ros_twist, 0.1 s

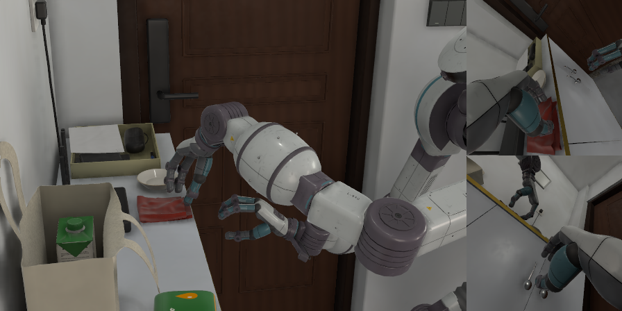R 738 -216 804, 95 -17 -27, 27 -5 96, 48, tips 21 24 153, 30 92 154, 6 93 154. L 884 -53 992, 32 7 -94, -30 95 -3, 52, tips 21 -22 153, 30 -95 154, 6 -95 154. Camera 1044 1404 1679, -18 -91 -37, -98 19 1

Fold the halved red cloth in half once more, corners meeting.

right_twist: {linear: {x: 0.000, y: 0.001, z: 0.000}, angular: {x: 0.00, y: 0.00, z: 0.00}}
right_gripper: {position: 0.048}
right_thumb: {thumb_x: 0.000, thumb_y: 0.000, thumb_z: 0.000}
right_index: {index_x: 0.000, index_y: 0.000, index_z: 0.000}
right_middle: {middle_x: 0.000, middle_y: 0.000, middle_z: 0.000}
left_twist: {linear: {x: 0.008, y: -0.012, z: 0.009}, angular: {x: -0.04, y: 0.08, z: 0.35}}
left_gripper: {position: 0.049}
left_thumb: {thumb_x: 0.000, thumb_y: 0.000, thumb_z: 0.000}
left_index: {index_x: 0.001, index_y: 0.016, index_z: 0.000}
left_middle: {middle_x: 0.000, middle_y: 0.000, middle_z: 0.000}
